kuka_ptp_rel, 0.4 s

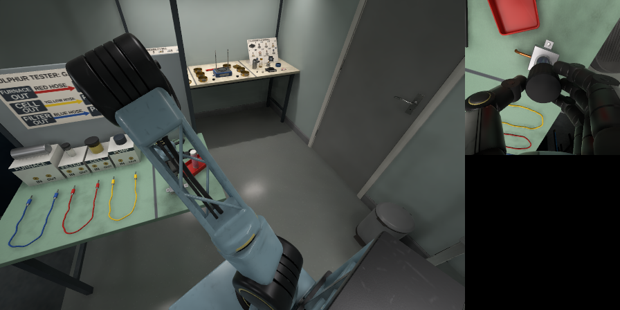R joints -22 35 -29 106 23 45 163, 701 -1 955, 0 0 -100, -100 4 0, 51, tips 0 -37 176, 30 25 176, 0 38 178, -30 26 177. Torso joints 505. Camera 6 152 1661, 57 -45 -69, -62 -79 0

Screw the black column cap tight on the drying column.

PTP_REL {A1 0.26, A2 -0.25, A3 0.42, A4 0.16, A5 -0.33, A6 -0.35, A7 -1.56}
GRIP(53.1)
SET_thumb({thumb_x 0.0, thumb_y -14.1, thumb_z 3.7})
SET_index({index_x 0.0, index_y 1.1, index_z 0.2})
SET_middle({middle_x 0.0, middle_y 14.0, middle_z 2.4})
SET_ring({ring_x 0.0, ring_y 1.7, ring_z 0.5})
